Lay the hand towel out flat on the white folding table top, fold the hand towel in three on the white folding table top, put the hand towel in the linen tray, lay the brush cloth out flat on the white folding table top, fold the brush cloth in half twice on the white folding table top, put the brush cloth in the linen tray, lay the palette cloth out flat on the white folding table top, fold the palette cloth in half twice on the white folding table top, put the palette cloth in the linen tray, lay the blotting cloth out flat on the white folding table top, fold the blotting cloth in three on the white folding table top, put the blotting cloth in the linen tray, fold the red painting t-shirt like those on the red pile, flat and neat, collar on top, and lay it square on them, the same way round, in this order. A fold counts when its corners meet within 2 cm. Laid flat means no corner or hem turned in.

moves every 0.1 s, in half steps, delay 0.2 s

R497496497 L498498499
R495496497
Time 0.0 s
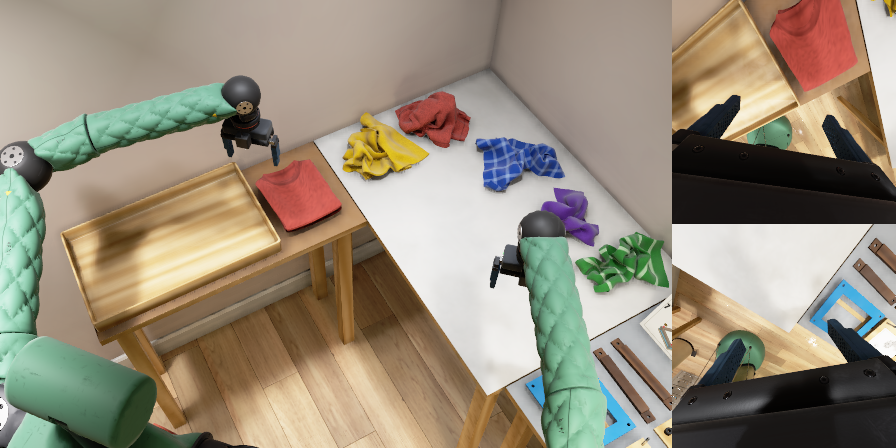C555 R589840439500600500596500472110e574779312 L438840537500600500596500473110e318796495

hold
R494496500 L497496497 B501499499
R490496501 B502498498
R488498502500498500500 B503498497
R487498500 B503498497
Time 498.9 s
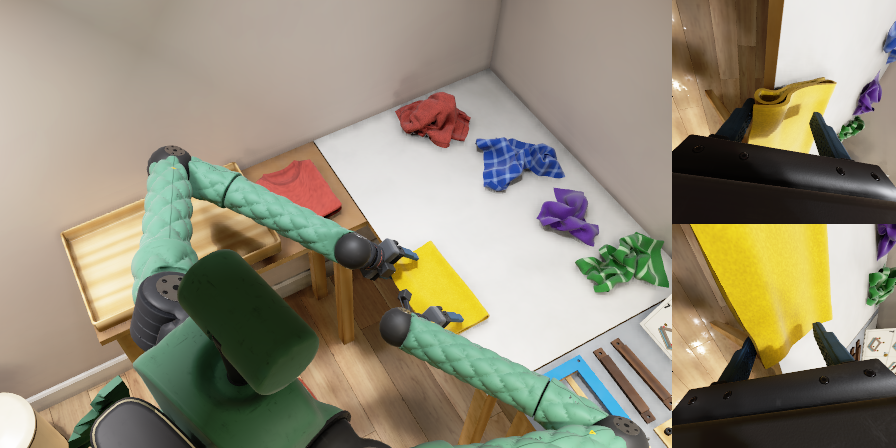C555 R557903449561572533564431533074e622847355 L532902494562574525569433528073e384841530

R499490498 L501488498
hold
hold
hold
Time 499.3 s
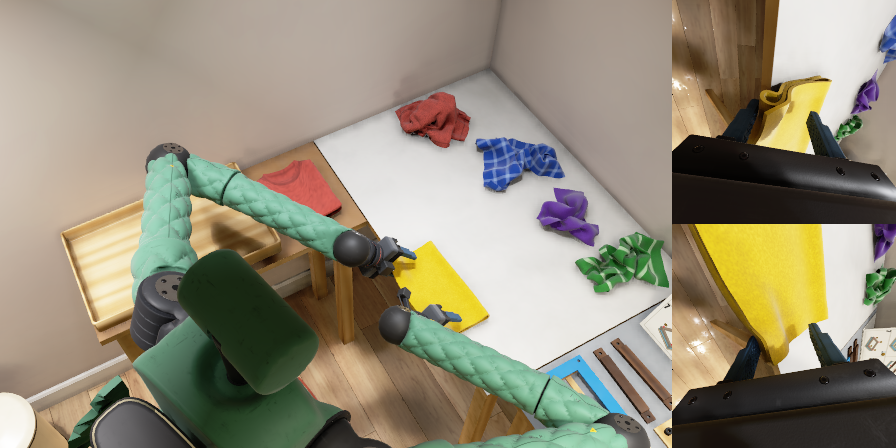C555 R556900449561572532564431534064e622846356 L531900494562574524569433528064e384839531

hold
R497498497500500500497 L497498497502500499497
R494500495500500500494 L494500495502500499494
R494500493 L494500493
R494500493 L496500495500500500497
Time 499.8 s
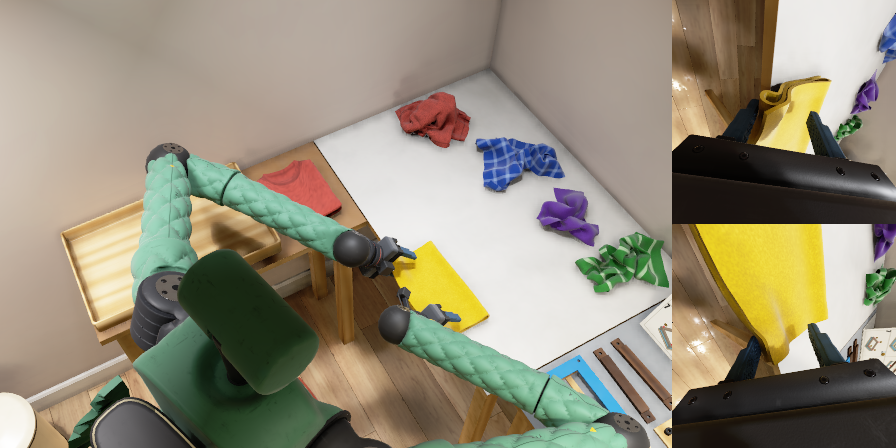C555 R556900449561572532564431534058e622846356 L531900494562574525569433527059e384839531

R494500493 L496500495
R492500494500500500495 L494502495
R492498494 L494502495
R494498493500500500497 L494500495500500500495
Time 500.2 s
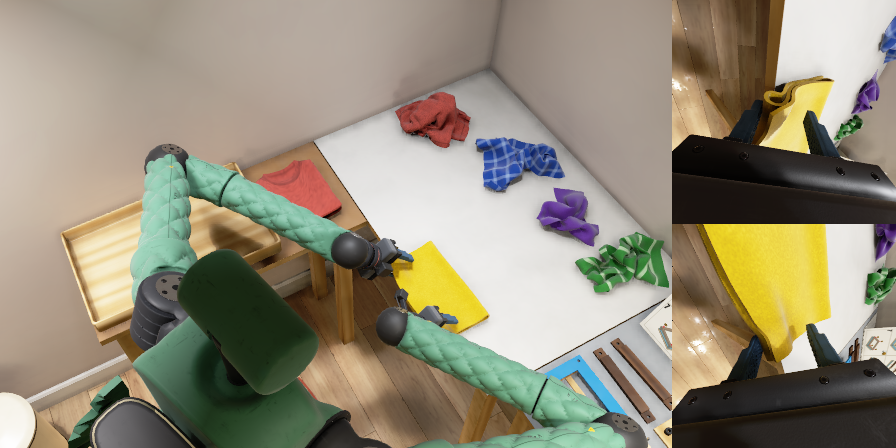C555 R555901448561572532564431534053e621847356 L530901493562574525569433527055e383840530

R494500493 L494500495
R494500493 L494500495
hold
L499498496
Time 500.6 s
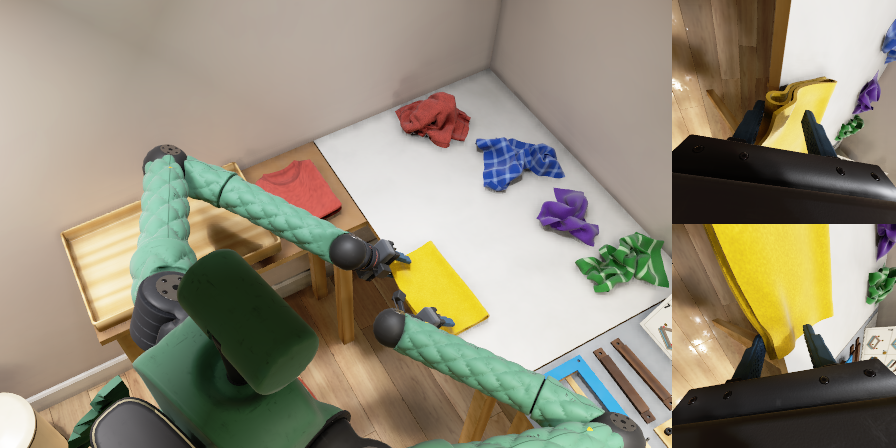C555 R553901447561572532564431534050e621848357 L529902493562574525569433528050e382840530

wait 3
R499494496502500499503 L499492496500500500503
R499488496502500499495 L499490496500500500495
R499486498 L499488498
R500488500500502500493 L501488498500500500492
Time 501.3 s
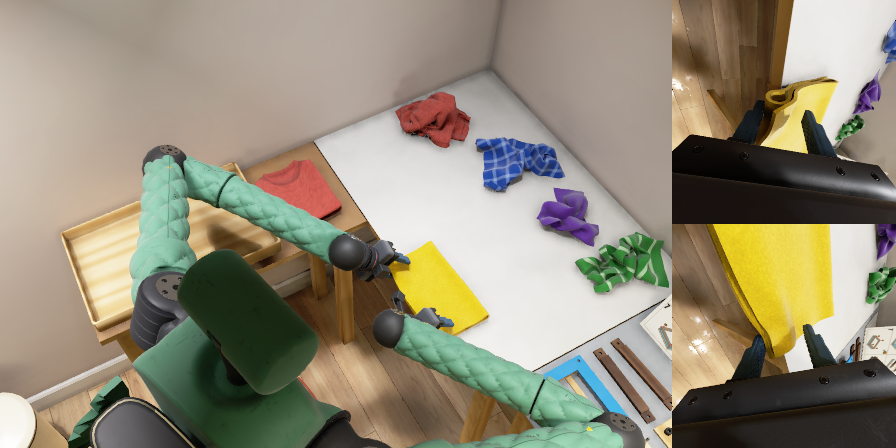C555 R553901447561572532564431534053e621848357 L529902493562574525569433528050e382840530

R502488499 L502490499
R504488499500500500497 L502490499
R506486500 L502490499
R506488500e504486501 L501490498
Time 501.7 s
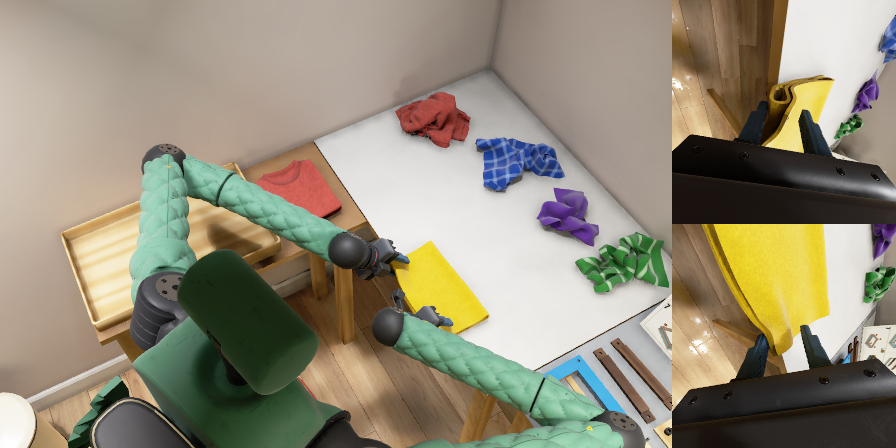C555 R553899447561572532564431533043e621847357 L529900493562574525569433528042e382839530

R504492499 L501492498
L501494498500500500503
hold
hold
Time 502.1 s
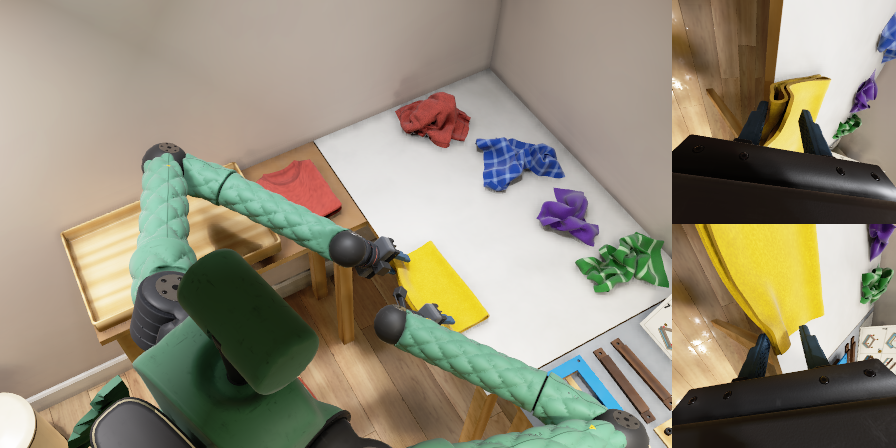C555 R554897447561572532564431533040e622845357 L529898493562574525569433528042e382839530

L499498498502500499496
hold
hold
hold
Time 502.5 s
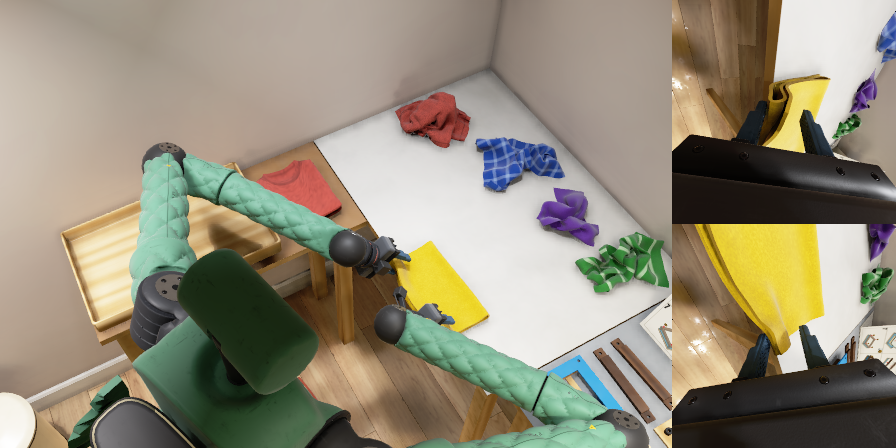C555 R554897447561572532564431533040e622845357 L529898493562574525569433528045e382839530

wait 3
R499498496500500500494 L499498498500500500494
R497500497500500500488 L497500497500500500488
R494502495 L495502497
R494502495500500500494 L494502495500500500494
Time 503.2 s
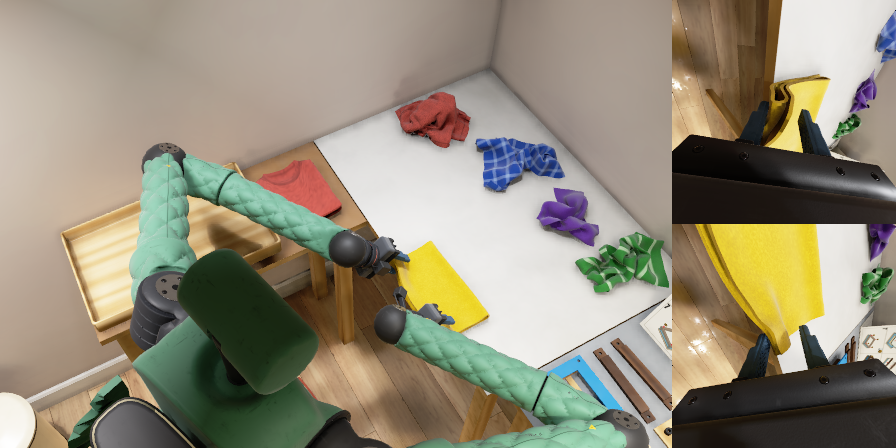C555 R554897447561572532564431533040e622845357 L529898493563574525569433527035e382839530

R496502495 L496502495
R496502495500500500494 L498500494501500502494
R496502495 L496500495
R496502495500500500494 L496502495500500500494
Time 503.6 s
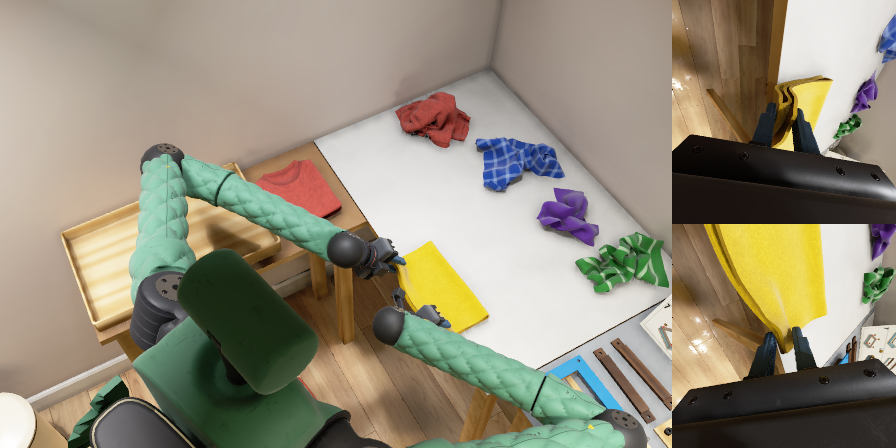C555 R553898447561572532564431534023e621846358 L528899493563574525569433528023e381839530

R496502495 L496502495
R495502497500500500496 L497500497500500500496
R495502497 L495502497
R497502497 L494502495
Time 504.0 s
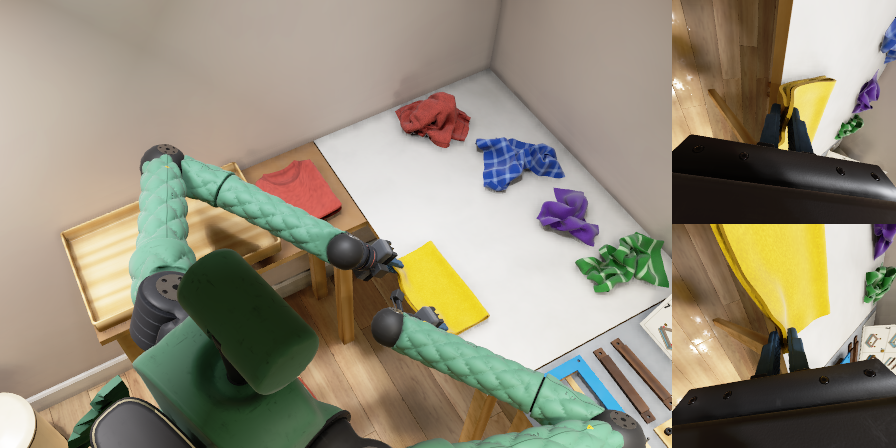C555 R552899446561572532564431534012e621847358 L527900492562574525569433528012e380839530

R496502495 L494502495
R496502495 L496502495
R497500497
L499498498
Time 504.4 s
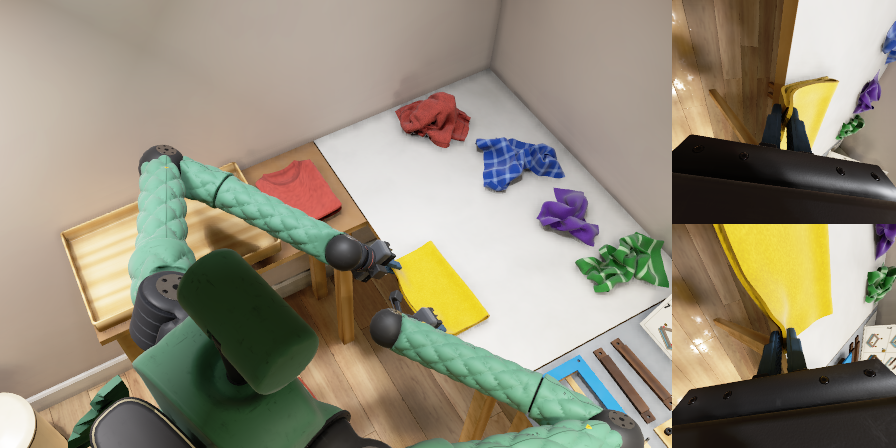C555 R551900446561572532564431534009e620848358 L526901492562574525569433528009e380840530

hold
hold
hold
R504478499501500502500 L506474500502496499500
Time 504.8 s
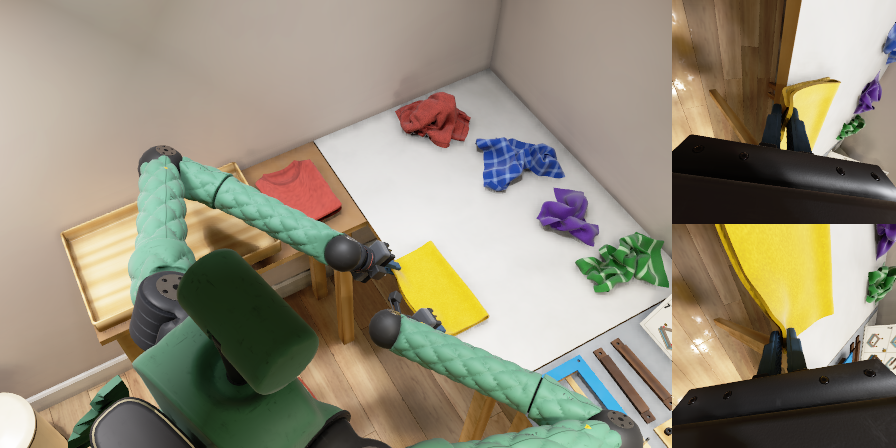C555 R551900446561572532564431534009e620848358 L526902492562574525569433528009e379840529

R511456501497500505500 L511452503500492500500e524484511
R513446502496500507500 L516444504499494502500
R513448502497500509500e516468491 L518448505498496507500
R516446504497500509500 L519448507497498509500
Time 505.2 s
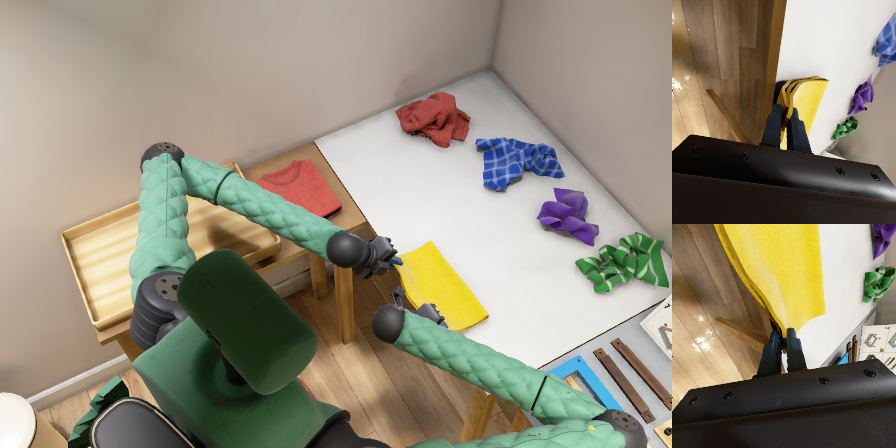C555 R552895446560574531566433535009e621846357 L528896493561574527568433530009e381838531

R517446507495500510500 L519448507497498509500
R519448509495500510500 L519446507497500509500
R522450510495500510500 L519448507495500510500
R521450508495500510500 L519450509495500510500
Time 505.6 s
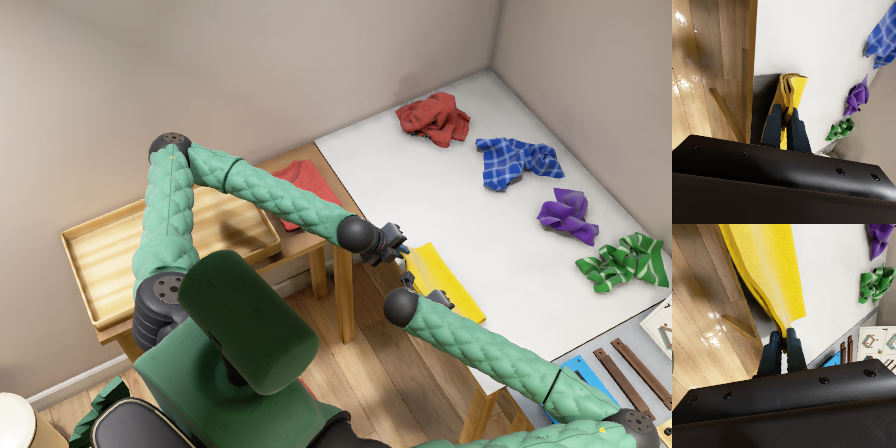C555 R555884448554579528570439537009e624840356 L532885495556579526572438533009e387833533

R519448507495500510500 L520448511495500512500e539466513
R519450507495500510500e512464492 L521450508495500512500
R519450507495500512500e515446493 L521448506495500512500
R517450507495500512500e515434495 L519450507495500512500
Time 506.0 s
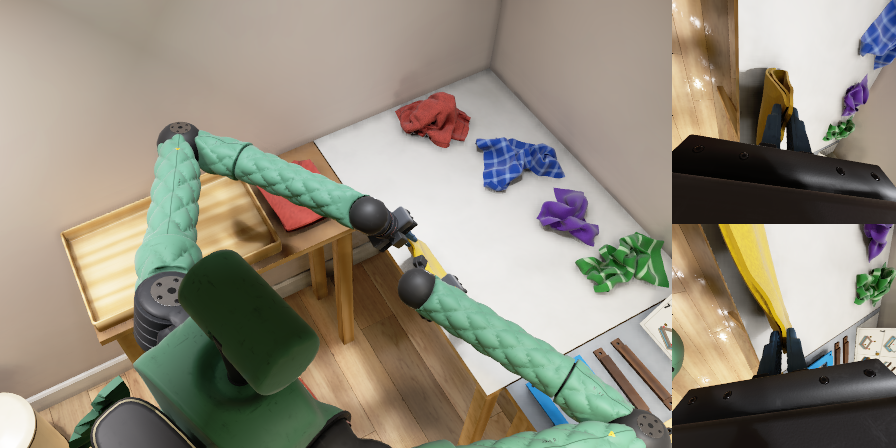C555 R560874450548584525575446539009e627834353 L536875497550584522576446535009e393826536

R517446507493500512500 L517446509495500512500
R515446508493500512500 L515446508495500512500
R512446507493500512500 L512446505494500514500
R509446503493500512500e505470496 L509444502494500514500
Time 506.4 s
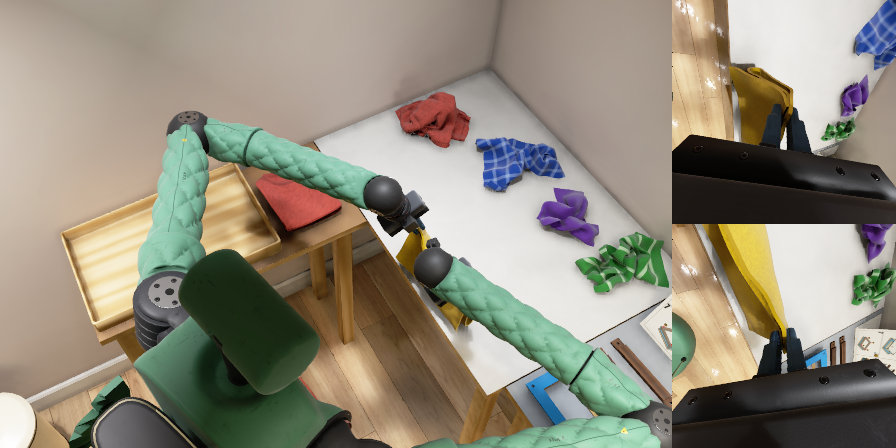C555 R564863452540589521579455541009e630822352 L540864499542589519581453537009e400819538

R508444500495500510500e509448495 L506442498495500512500
R506444498496500507500e510434497 L501442496497500509500
R499442496497500505500 L496444495
R497438497497500505500e501460504 L497440497499500504500
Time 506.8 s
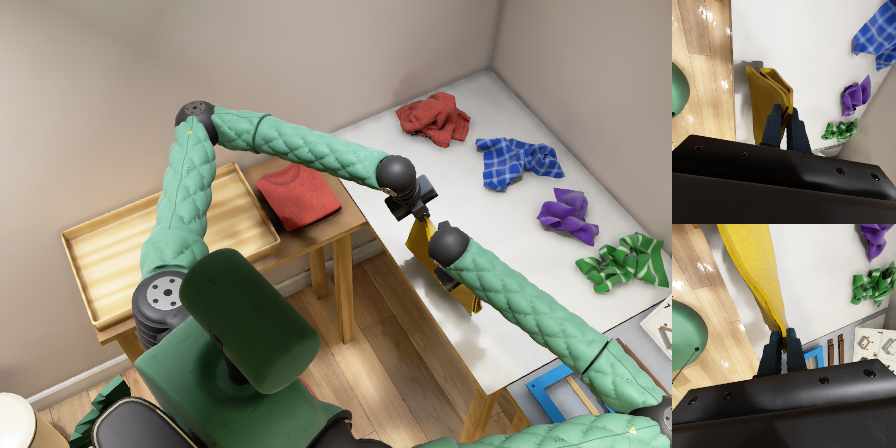C555 R566853453533593517582463543009e631814351 L542853500534593515584462538009e407812539

R494446495497500505500e499458504 L496446495499500504500
R497466497 L498466494
L499488496
R499498498
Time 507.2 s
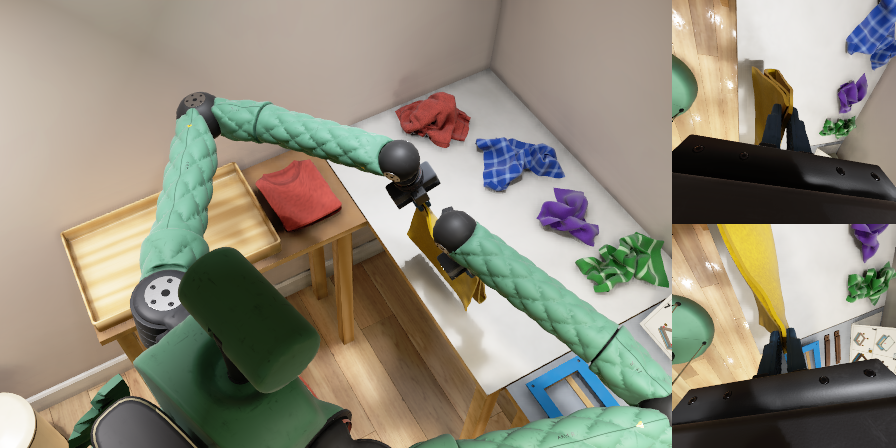C555 R566841453530594516583466544009e632802351 L541842500531594515586465539009e409806540

hold
hold
hold
hold
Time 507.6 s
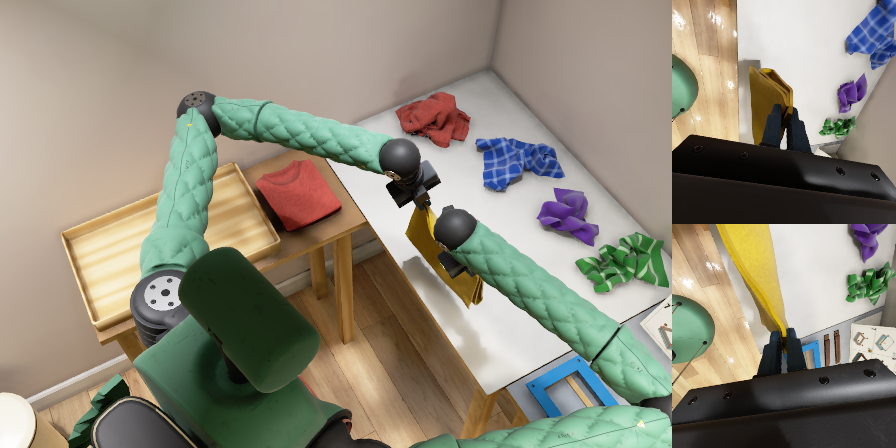C555 R566841453530594516583466544009e632801351 L541842500531594515586466539009e409805540

hold
hold
hold
hold
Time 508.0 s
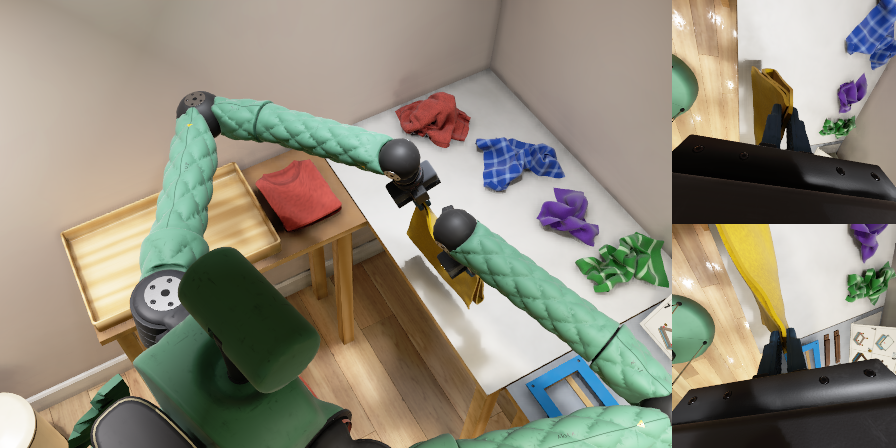C555 R566841453530594516583466544009e632801351 L541842499531594515586465539009e409805540

hold
hold
hold
hold
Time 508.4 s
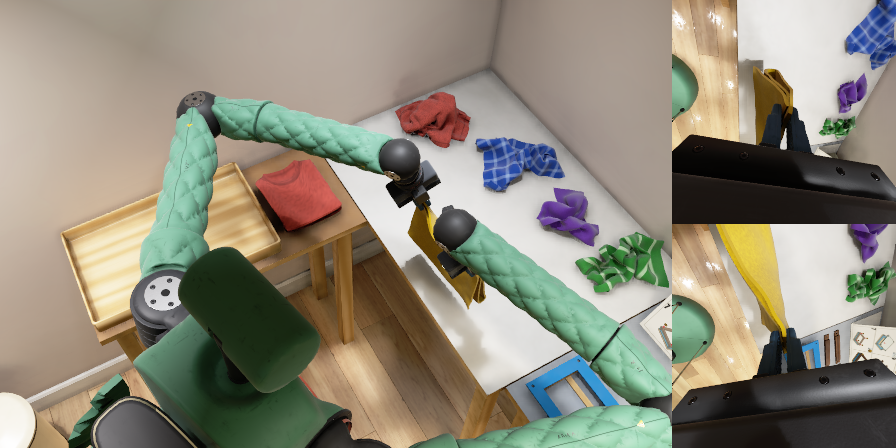C555 R566841453530594516583466544009e632801351 L541842500531594515586466539009e409805540

hold
hold
hold
hold
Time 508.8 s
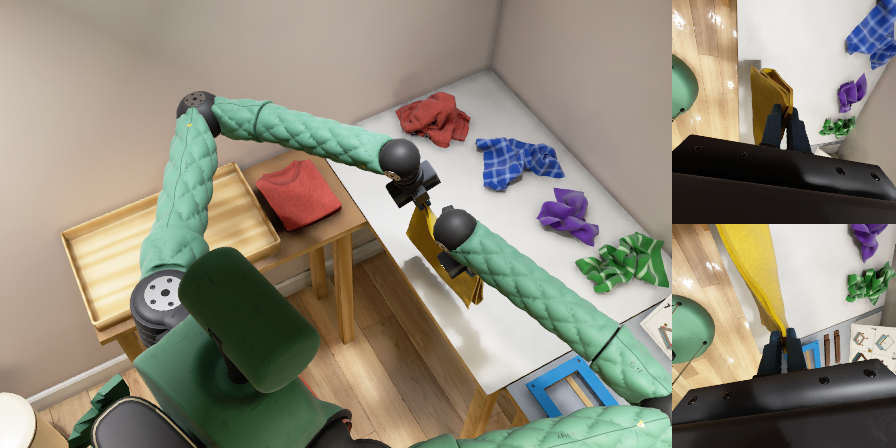C555 R566841453530594516583466544009e632801351 L541842500531594515586466539009e409805540

hold
hold
hold
hold
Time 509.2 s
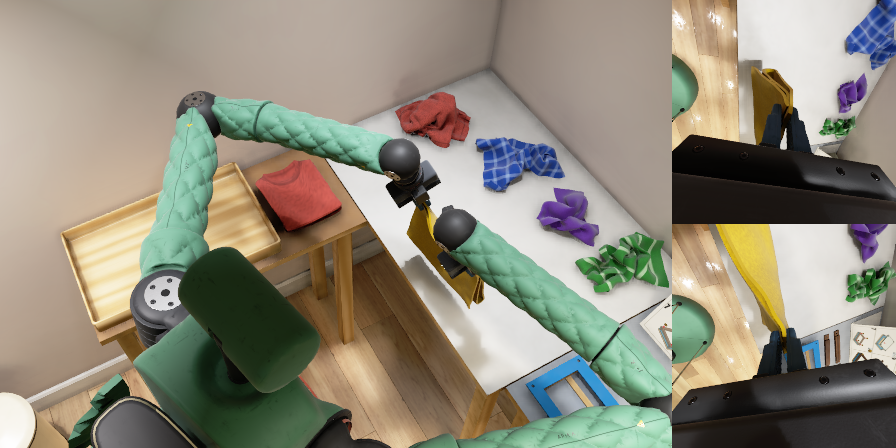C555 R566841453530594516583466544009e632801351 L541842500531594515586466539009e409805540

hold
hold
hold
hold
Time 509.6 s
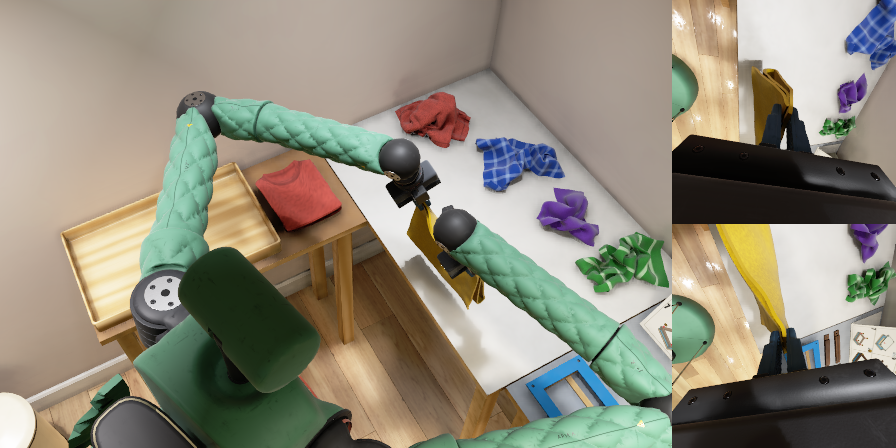C555 R566841453530594516583466544009e632801351 L541842500531594515586466539009e409805540

B500500503
B500500512
B500500524
B500500536
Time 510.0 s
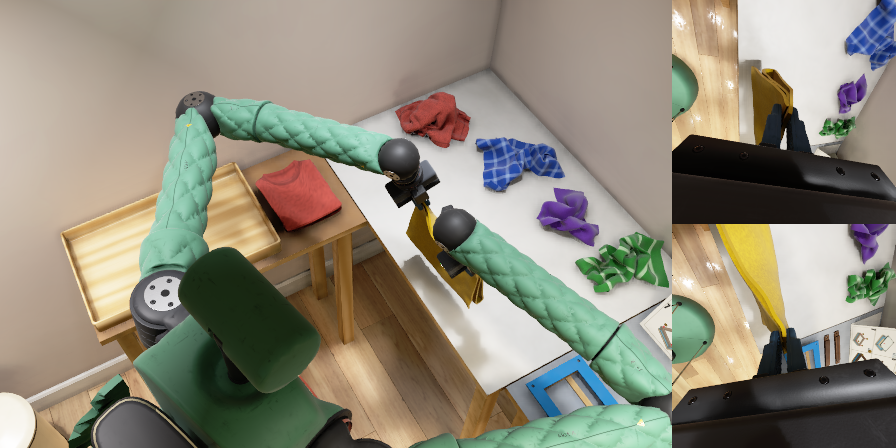C555 R565841454530594516583466544009e632801352 L540842500531594515585466539009e408805540

B500500547
B500500556
B500500565
B500500572
